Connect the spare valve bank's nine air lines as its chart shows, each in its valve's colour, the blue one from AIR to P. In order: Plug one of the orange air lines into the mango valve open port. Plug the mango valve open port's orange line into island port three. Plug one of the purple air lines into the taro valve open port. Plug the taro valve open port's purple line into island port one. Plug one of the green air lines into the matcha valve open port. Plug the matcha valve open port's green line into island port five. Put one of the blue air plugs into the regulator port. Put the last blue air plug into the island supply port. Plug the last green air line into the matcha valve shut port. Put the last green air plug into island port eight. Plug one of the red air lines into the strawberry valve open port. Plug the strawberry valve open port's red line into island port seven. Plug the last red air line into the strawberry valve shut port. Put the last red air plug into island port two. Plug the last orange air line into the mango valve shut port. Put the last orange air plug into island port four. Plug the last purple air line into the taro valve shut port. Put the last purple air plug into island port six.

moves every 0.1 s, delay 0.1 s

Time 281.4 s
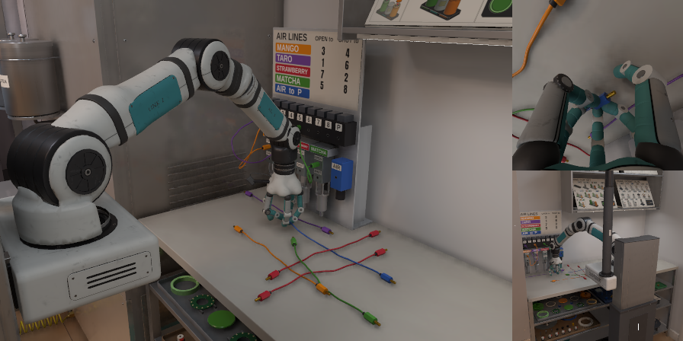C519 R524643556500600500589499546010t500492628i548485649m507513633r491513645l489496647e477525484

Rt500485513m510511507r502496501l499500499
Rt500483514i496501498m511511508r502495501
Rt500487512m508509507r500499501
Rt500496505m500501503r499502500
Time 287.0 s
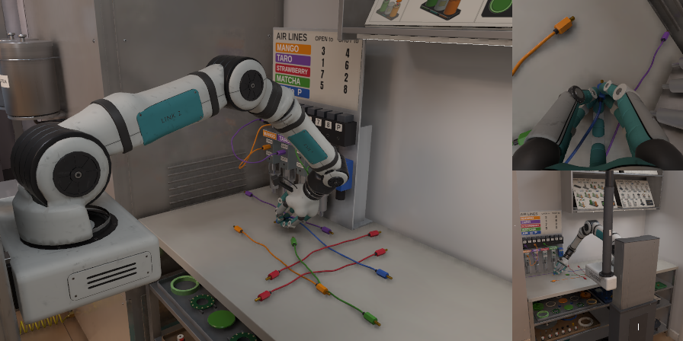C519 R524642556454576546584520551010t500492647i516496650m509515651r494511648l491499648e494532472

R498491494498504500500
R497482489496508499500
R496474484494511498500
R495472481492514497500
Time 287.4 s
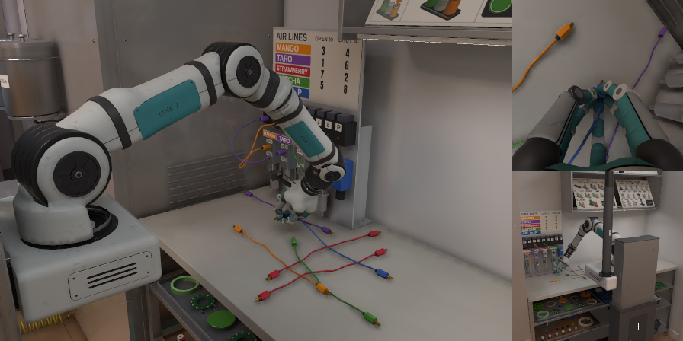C519 R524638553458578547588521543010t500492647i516496650m509515651r494511648l491499648e492526471

R494475481492516496500
R493480482492517496500
R493484482493517495500
R494486482494517495500
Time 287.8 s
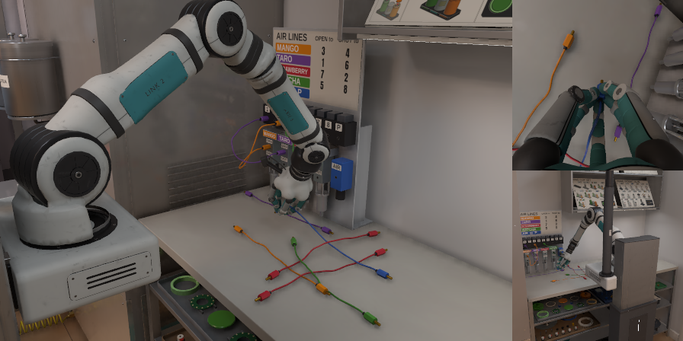C519 R522628545475585546597519518010t500492647i516496650m509515651r494511648l491499648e485507466

R494487483495517495500
R494488484495517495500
R495489486496517495500
R497489488498517494500
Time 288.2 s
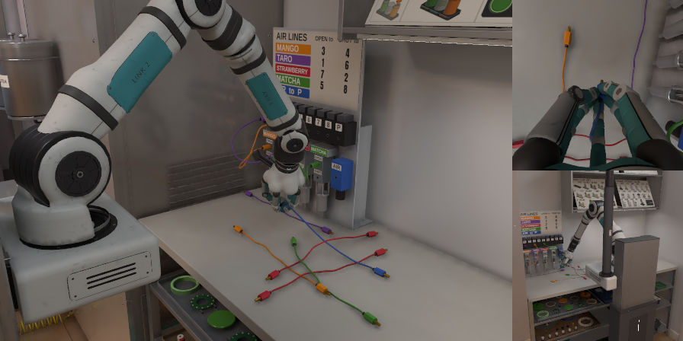C519 R520623539493590544599512491010t500492647i516496650m509515651r494512648l491499648e476495461

R499490490500518494500
R501490492501518495500
R504491494502518495500
R505492495503517493500
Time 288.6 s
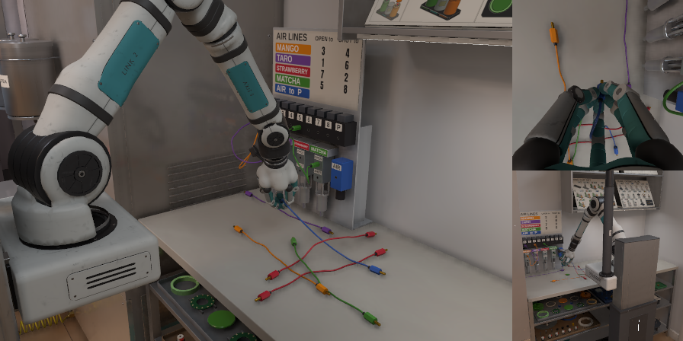C519 R521619535512589543593504464010t500492647i516496650m509515651r494512648l491499648e469487457

R504493497503515490500
R504494498504513488500
R504496499505512487500
R505496499506512487500
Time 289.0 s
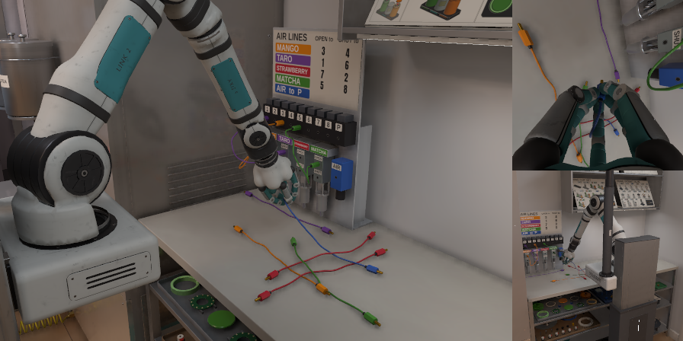C519 R523617534535583543583494445010t500492647i516496650m509515651r494511648l491499648e464485457

R508494500508513490500
R510493501510514493500
R511494501511514495500
R511494502512514495500
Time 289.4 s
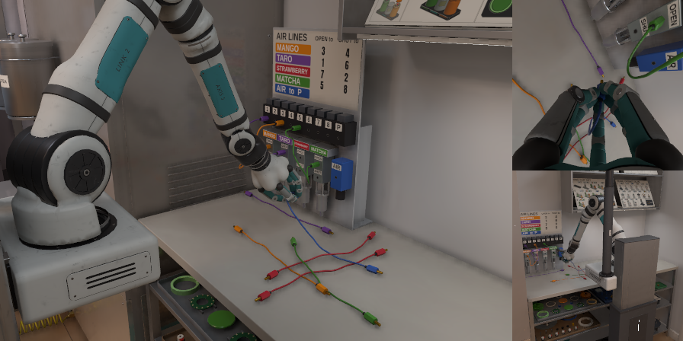C519 R528614535554572544569492428010t500492647i516496650m509515651r494511648l491499648e461485459

R511494503513513494500
R511494504514512494500
R512494504514511494500
R512494504514511494500
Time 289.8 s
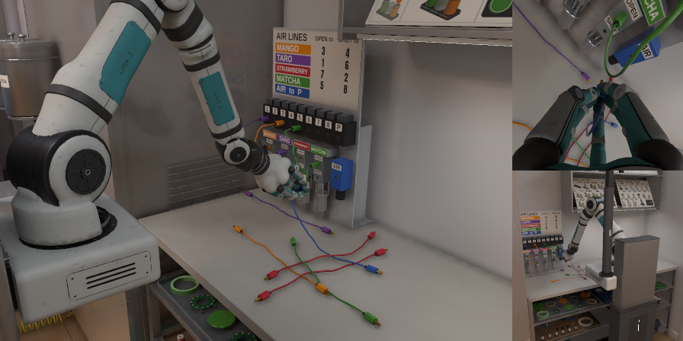C519 R533611537568558545554503416010t500492647i516496650m509515651r494511648l491499648e462488463

R513495504515510494500
R514495505515509493500
R514495506514507494500
R515496507512506495500
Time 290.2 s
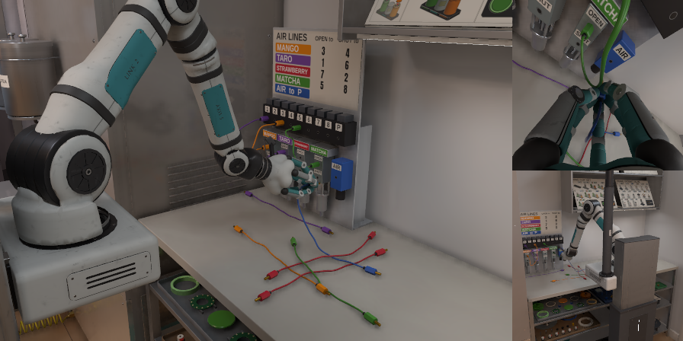C519 R540609541580540546541519411010t500492647i516496650m509515651r494511648l491499648e465495470

R517497509509504496500
R516499509505502497500
R509499505
hold
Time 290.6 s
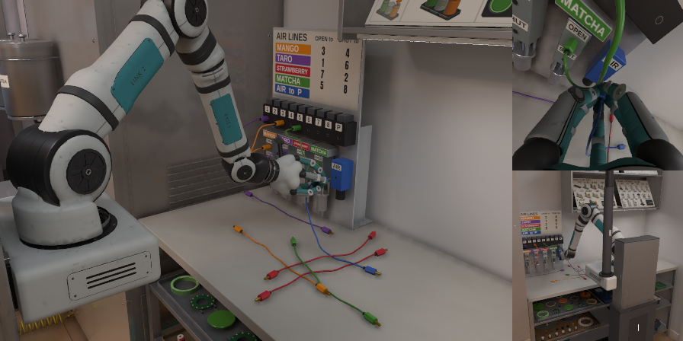C519 R547608544583532545539525411010t500492647i516496650m509515651r494511648l491499648e467499473

hold
hold
R500499499
R501499499
R502499501501501499500
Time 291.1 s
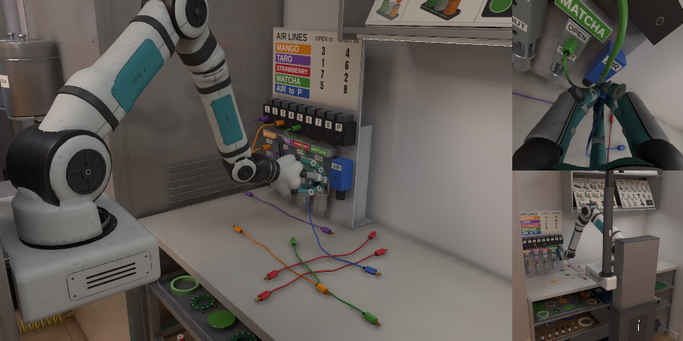C519 R546608545583532545539525411010t500492647i516496650m509515651r494511648l491499648e467500473

R502499503
R502499504501501498500
R503498503501501498500
R504499503502501499500
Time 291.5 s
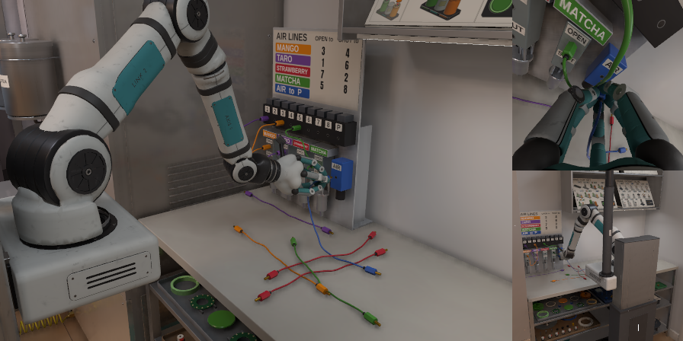C519 R548608546584530545538526411010t500492647i516496650m509515651r494511648l491499648e468502475

R503499503502501499500
R503500501
R503500500
R503501499
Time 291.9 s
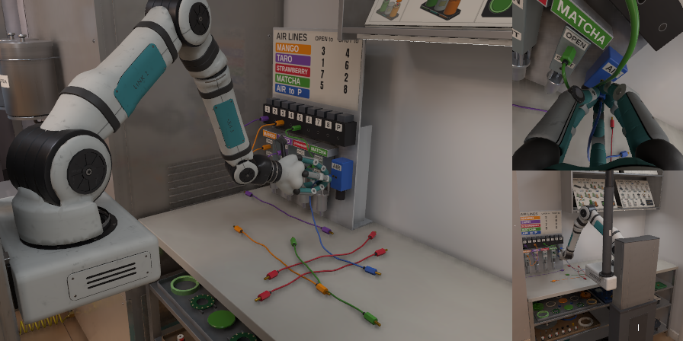C519 R549608548585528544537527411010t500492647i516496650m509515651r494511648l491499648e468503476

R503501499
R503501499
R503501499
R503500499
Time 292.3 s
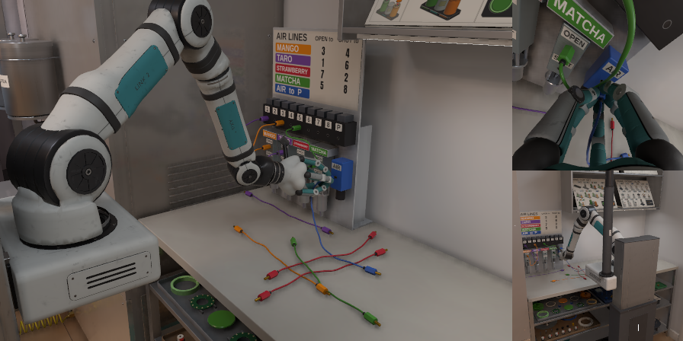C519 R551609548585528544537527411010t500492647i516496650m509515651r494511648l491499648e469504476

R503499501
R503498502
R503498502
R503498501
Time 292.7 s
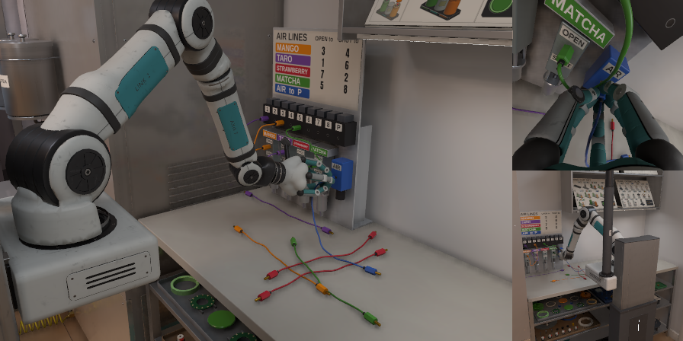C519 R551609549585528544537527411010t500492647i516496650m509515651r494512648l491499648e470505476

hold
hold
hold
Rt500520485i484504491m493487493r507487492l511502493
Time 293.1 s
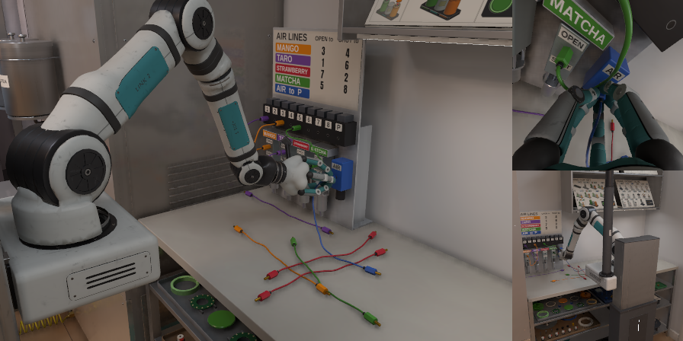C519 R552609549585528544537527411010t500492647i516496650m509515651r494512649l491499648e470505476

Rt500521483m492486492l513502492
Rt500520484r508487491l513502492
Ri486503493m493485492r508486491l514501491
Rt500518487
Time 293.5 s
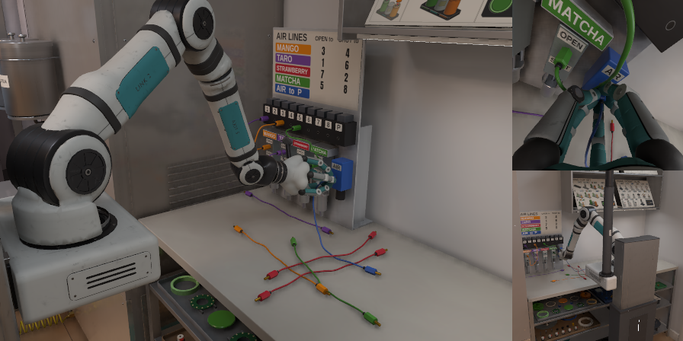C519 R552609549585528544537527411010t500494645i515497649m508516651r493512649l491501646e470505476

Ri487503493
Rl515501491
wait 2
R502499501
R505499503499500501500
R508498505
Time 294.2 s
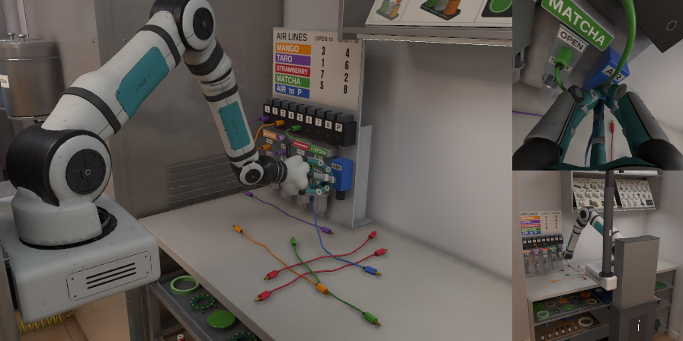C519 R553609549585528544537527411010t500494645i515497648m508516651r493513649l491501646e470505476

R510498506
R511498508500501501500
R511499507
R510499505l515500491
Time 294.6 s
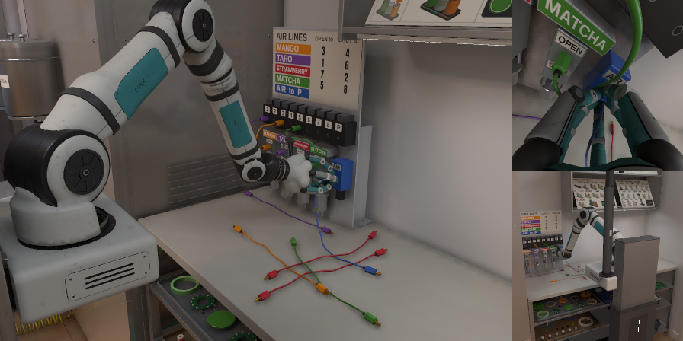C519 R554609551586530542535526410010t500495644i514498648m508517651r493513649l491502646e470506477

R510499505500499500500
Rl515500490
R509499504
Rl516500490
R506499501l516500490
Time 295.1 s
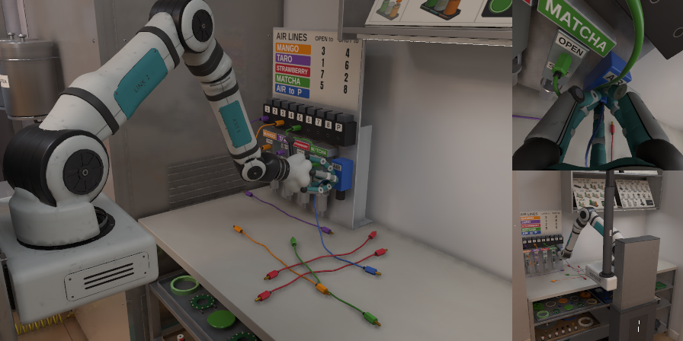C519 R554609551586530542536526410010t500496643i514498648m507518651r493513649l491502645e470506477

R503499499
R500499497
R497499495
R497499495
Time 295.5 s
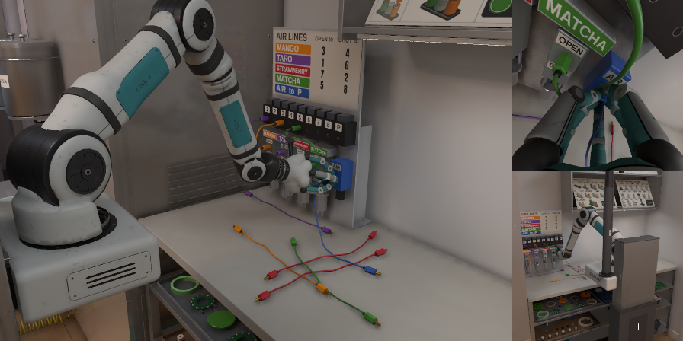C519 R554609551585530543536526410010t500496644i514497648m508518651r493513649l491502645e470505476

hold
hold
Rt500490499i508497500m505507500r495507500l494493501
Rt500489499m506506500r494506500
